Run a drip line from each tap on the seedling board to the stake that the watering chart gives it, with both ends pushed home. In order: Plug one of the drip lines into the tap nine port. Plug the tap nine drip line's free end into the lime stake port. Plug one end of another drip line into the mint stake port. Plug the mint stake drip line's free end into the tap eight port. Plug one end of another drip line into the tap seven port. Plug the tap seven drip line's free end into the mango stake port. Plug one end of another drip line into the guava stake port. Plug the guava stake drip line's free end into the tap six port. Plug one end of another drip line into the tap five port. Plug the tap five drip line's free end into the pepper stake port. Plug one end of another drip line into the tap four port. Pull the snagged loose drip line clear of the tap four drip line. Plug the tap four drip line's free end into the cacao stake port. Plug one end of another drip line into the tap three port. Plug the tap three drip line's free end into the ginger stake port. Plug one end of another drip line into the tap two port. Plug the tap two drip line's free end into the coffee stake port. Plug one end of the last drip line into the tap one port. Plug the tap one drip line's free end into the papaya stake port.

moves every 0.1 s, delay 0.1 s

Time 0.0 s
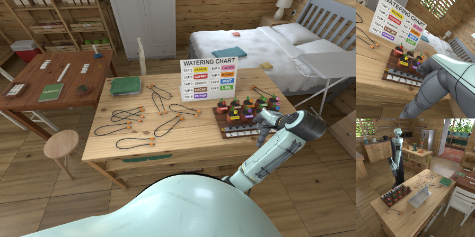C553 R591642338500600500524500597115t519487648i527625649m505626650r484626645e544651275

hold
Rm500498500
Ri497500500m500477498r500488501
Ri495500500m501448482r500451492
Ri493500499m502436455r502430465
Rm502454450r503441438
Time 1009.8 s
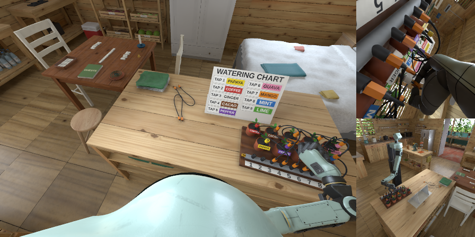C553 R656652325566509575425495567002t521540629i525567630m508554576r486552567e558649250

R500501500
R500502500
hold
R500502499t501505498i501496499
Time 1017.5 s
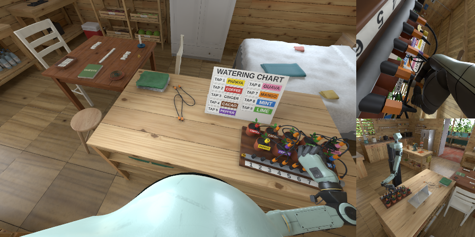C553 R656656323565509576427477565000t518544628i525566631m508554576r486552567e559649249

hold
R499500501t501500499i500500499
Rt501499499i500501499
Rt502495500i500506499m500499502r500499502
R499499499t504491500i499511499m500499507r500498506
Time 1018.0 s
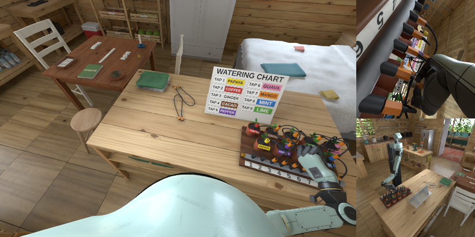C553 R655656323565509576427477565001t517541628i525568631m508554576r486552567e558649249

R499497498t505490501i499509500m500498509
R497494497t503496500i499504500m500499508r500499506
R495492495t501501500m500500506r500499506
R493490493m500501504r500499506
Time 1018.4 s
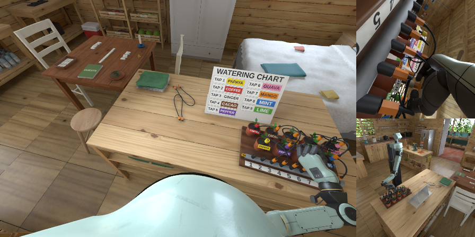C553 R655654322565509576427477565014t522532628i524578630m508552585r486550573e557650249

R492487491m500501503r500499504
R492485490
R492485491
R493486492
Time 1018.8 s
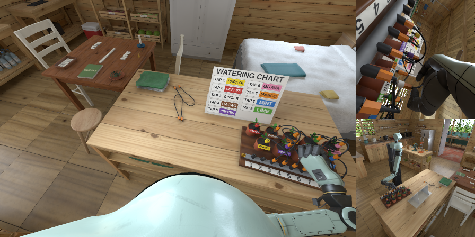C553 R651649318565509576428477565012t522534628i523578630m508553589r486549579e553652247

R494488494
R496492495
R498495497
hold
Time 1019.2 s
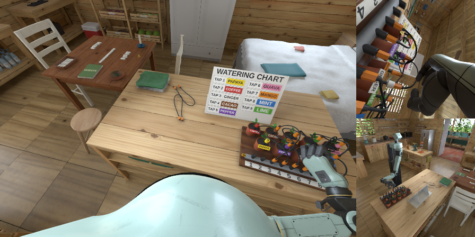C553 R649644315565509576428477565012t522534628i523578630m508553589r486548579e551653246

hold
R499500500
hold
R500499500
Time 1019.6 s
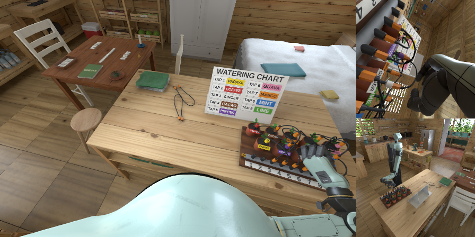C553 R648643315565509576427477565012t522534628i523578630m508553589r486548579e551654246

R500493499
R499486498
R497478498
R494470499
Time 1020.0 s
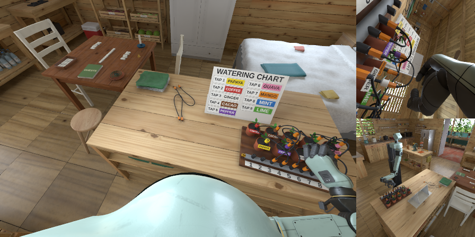C553 R648639315565509576427477565012t522534628i523578630m508553589r486548579e551653246

R490461500499500501500
R487456502498500501500
R481456507496500502500
R474460513494501504500
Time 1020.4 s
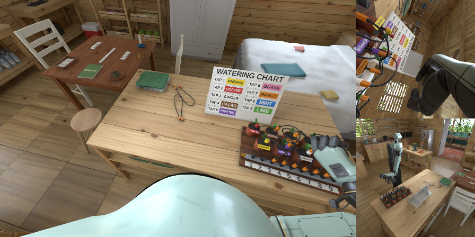C553 R643621315565512575428477566012t522534628i523578630m508553589r486548579e552653246

R468468518492501505500
R464475522492501506500
R463479524492502507500
R461482525493503509500
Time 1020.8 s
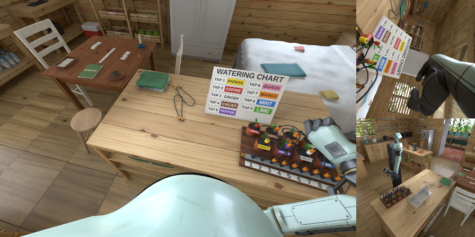C553 R629609323565527571432480570012t522534628i523578630m508553589r486548579e552653250

R459486525494504510500
R457490525495505511500
R457494525496506513500
R458498525496506515500
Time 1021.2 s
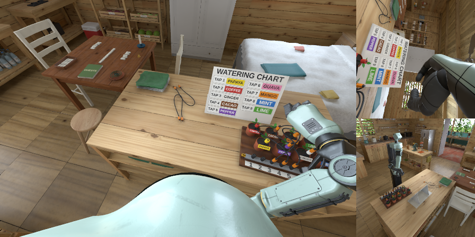C553 R611604334565544562441476577012t522534628i523578630m508553589r486548579e550653258

R461502523497506515500
R465504522498506515500
R467504521499505516500
R467504521499506516500
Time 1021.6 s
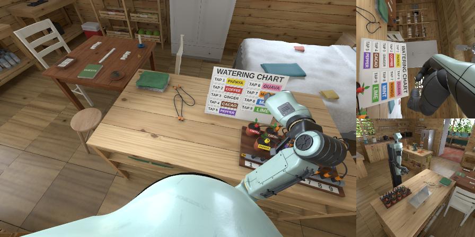C553 R594605344558561554456468584012t522534628i523578630m508553589r486548579e544654267

R468504521499506516500
R469505521500506516500
R471505520500506515500
R472505520499507515500
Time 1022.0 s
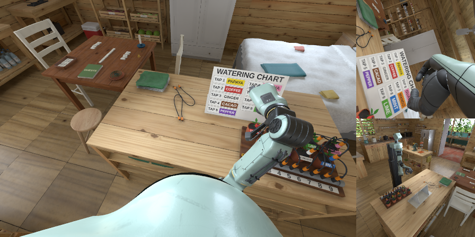C553 R580608354546574548474460588012t522534628i523578630m508553589r486548579e539654274

R472505519499507515500
R471507518499507515500
R472508517499508515500
R474509516499508515500
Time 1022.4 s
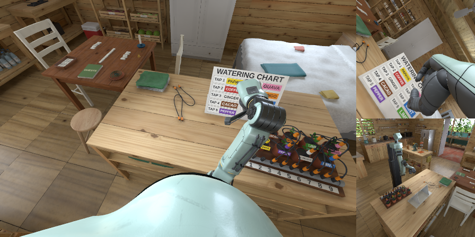C553 R567612362533585542494457590012t522534628i523578630m508553589r486548579e533654281

R476511515498508514500
R477513515498509514500
R477515514497509514500
R478516513497509513500
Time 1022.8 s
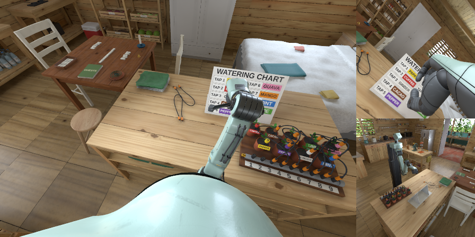C553 R556617368518591536516461591012t522534628i523578630m508553589r486548579e526654286

R479516512497510512500
R479517512496510512500
R478518512496511512500
R478518512496512512500
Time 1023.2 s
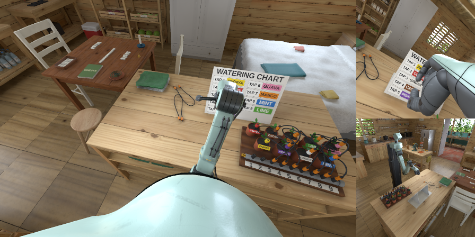C553 R546625374505596529537471589012t522534628i523578630m508553589r486548579e520654288

R477518512496512511500
R477517512496512510500
R477518512496513510500
R476518512496513509500
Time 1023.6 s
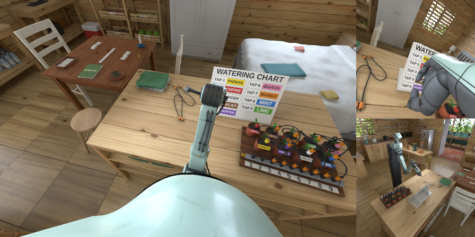C553 R536634379493597523557485581012t522534628i523578630m508553589r486548579e513655290

R476518512495514508500
R476518513495514507500
R475519513495515505500
R475521512495515504500
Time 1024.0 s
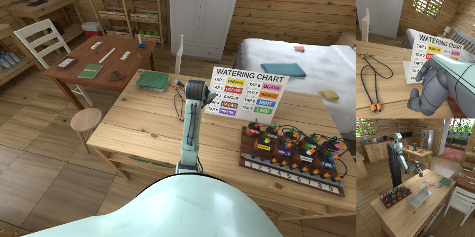C553 R525642384486597518574498567012t522534628i523578630m508553589r486548579e507653294

R475522511495515503500
R476522510495516502500
R477522509495516501500
R478523509495516499500
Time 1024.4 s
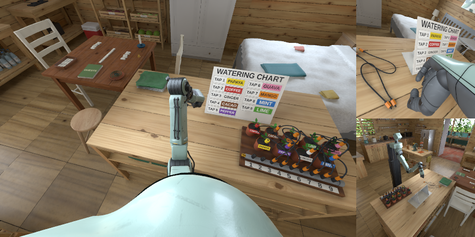C553 R514652388486598514588506546012t522534628i523578630m508553589r486548579e499652297

R479524509494515497500
R479525508494515495500
R479531507494514494500
R479535507494513494500
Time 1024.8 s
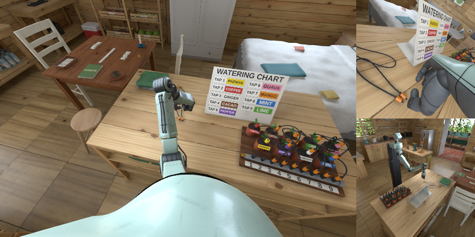C553 R505663392494599508597504523012t522534628i523578630m508553589r486548579e491648301

R484534505495510495500
R490531504497506496500
R495525502498503497500
R498517501499502499500
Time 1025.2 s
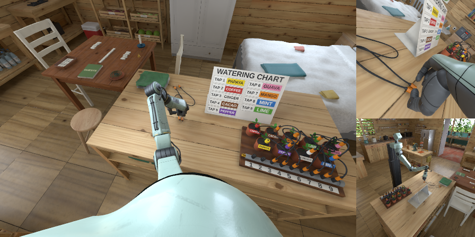C553 R499678393502600501599498510012t522534628i523578630m508553589r486548579e486645305

R499509500500501500500
hold
hold
hold
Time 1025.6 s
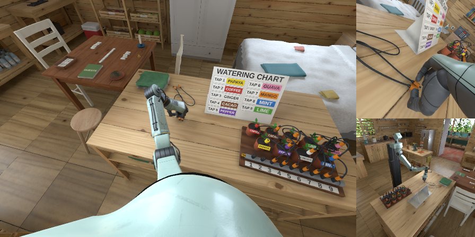C553 R498682393503600500600497509012t522534628i523578630m508553589r486548579e485645305

R501503497
R501507495
R501509497
R500508499
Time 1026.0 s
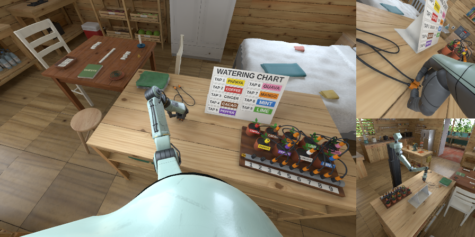C553 R499684392503600501600497509012t522534628i523578630m508553589r486548579e485646304

R500506500
R500505500
R499504499
R498503499
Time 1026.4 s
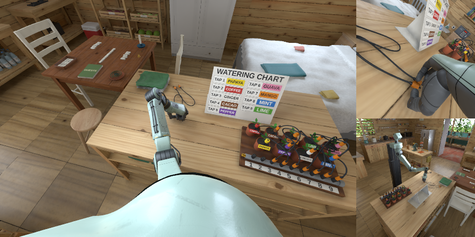C553 R499686392503600501600497509012t522534628i523578630m508553589r486548579e485646303

R497503500
R496504500
R495504499
R494504499
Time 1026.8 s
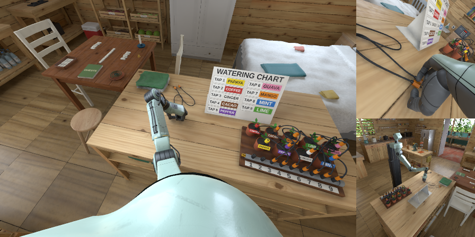C553 R497687392503600501600497509011t522534628i524577629m508553589r486548579e485646303

R493504499i499501501
R492503499t500500501
R493503499i500500501
R495504499i500499501
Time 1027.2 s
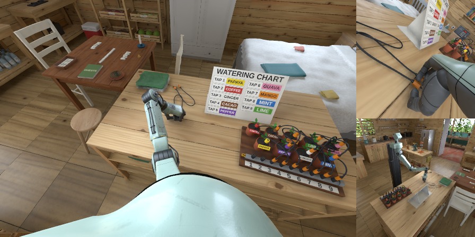C553 R494688392503600501600497509012t522534629i523579630m508553589r486548579e483646303

R497503499
R499502499
hold
hold
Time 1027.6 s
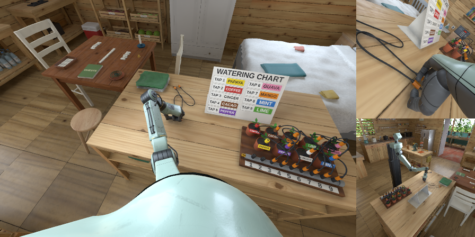C553 R493688392503600501600497509012t522534629i523578631m508553589r486548579e483646303

R499502499
R499502498
R499502497
R499502498
Ri500499500
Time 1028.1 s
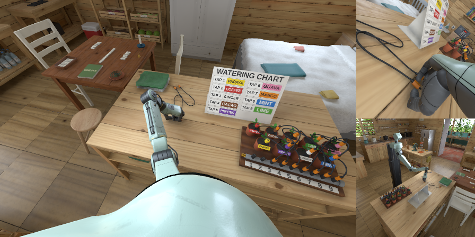C553 R493688391503600501600497509012t522534629i523578631m508553589r486548579e483646303

hold
R500501499i500499499
hold
hold
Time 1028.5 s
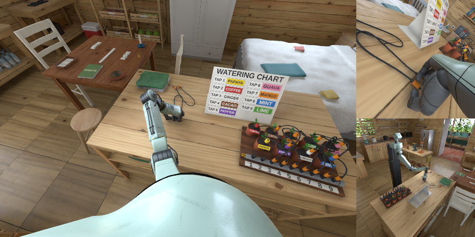C553 R493688391503600501600497509012t522534629i523578631m508553589r486548579e483646303

R500501500
hold
hold
R500500500500501501500
R499499499i500501500
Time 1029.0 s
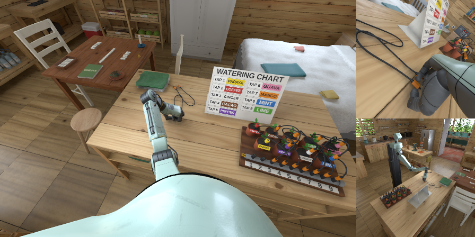C553 R493688391503600501600497509012t522534629i523578630m508553589r486548579e483646303

R499499500500503500500
R498500501501505500500
R497500502501506500500
R497500502501507500500
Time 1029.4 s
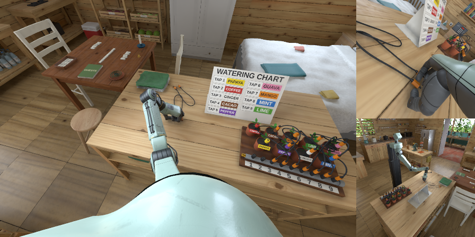C553 R492688391503600501600497503012t522534629i523579630m508553589r486548579e482645304

R497501502501508500500
R497502502501507500500
R497502502501506501500
R497502502501506501500
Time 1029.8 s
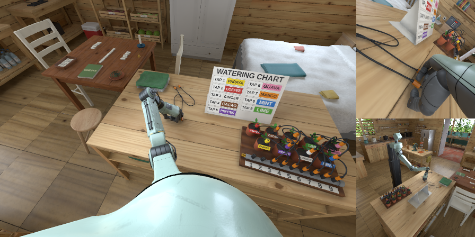C553 R490689392503600503600497492012t522534629i523579630m508553589r486548579e481642307

R498501501500505500500
R498500501500504500500
hold
hold
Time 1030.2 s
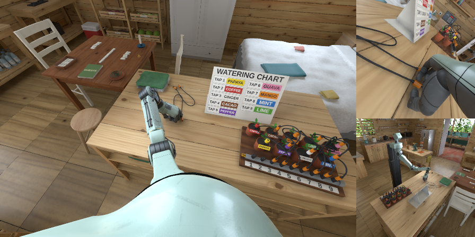C553 R489689392503600503599498485012t522534629i523579630m508553589r486548579e480640310

hold
hold
hold
hold
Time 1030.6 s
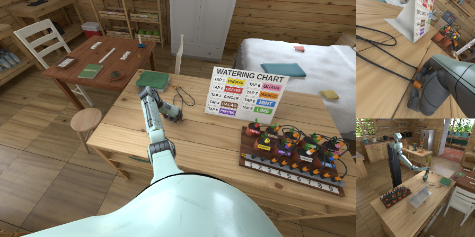C553 R489689392502600503599498485012t522534629i523579630m508553589r486548579e480640310

hold
R501501500
R501502500
R501502500
hold
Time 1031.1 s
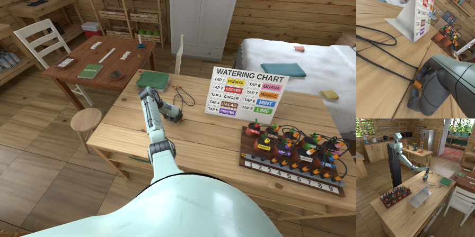C553 R490690392502600503599498485012t522534629i523579630m508553589r486548579e480640310

R500501500
R500501500
R500501500
R500502500
hold
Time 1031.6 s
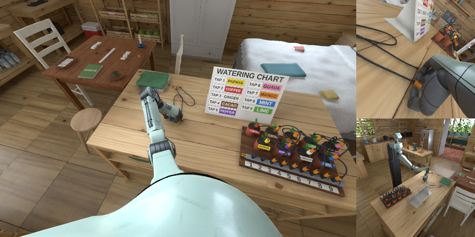C553 R490690393502600503599498485012t522534629i523579630m508553589r486548579e480640310

Rt501500500
hold
hold
Rt500503500i500497500
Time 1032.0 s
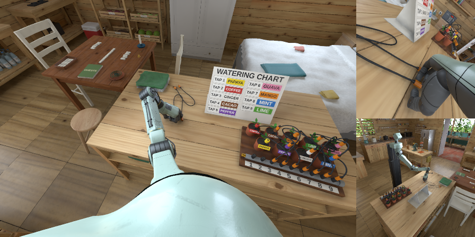C553 R490690393502600503599498485012t522535628i523579630m508553589r486548579e480640310

Rt500504500i500496500
Ri500496500
Ri500496500
Ri500496501
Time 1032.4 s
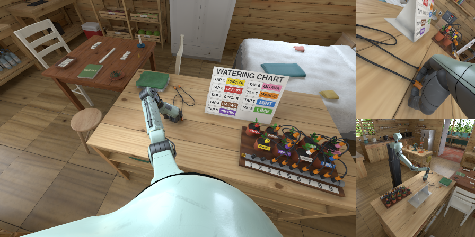C553 R490690393502600503599498485007t522538628i524575630m508553589r486548579e480640310

Rt500502501i500496501
Ri500496500
Rt500503500i501495500
Rt500500499i500499499
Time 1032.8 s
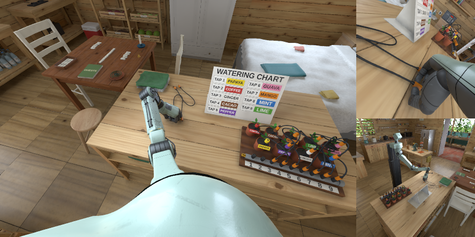C553 R490690393502600503599498485003t522539629i524571631m508553589r486548579e480640310

Rt500502499i500498499m500500498r500500499
Rt501504498i501496498m500499496r500500496
Rt501505498i501496498
Rt501506498i501495498m500500496r500500496
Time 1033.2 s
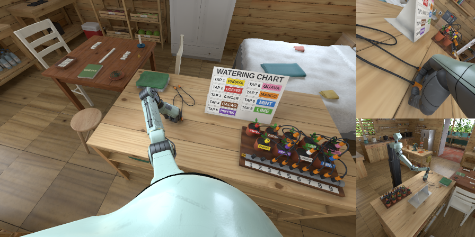C553 R490690393502600503599498485002t522540628i524569630m508553587r486549578e480640310

Rm500500496r500500497
R500500500t501509497i501492497m500500496r500500497
R501498500t502512495i502489495m500500496r500501497
R501495500t502512494m500500496r500501497
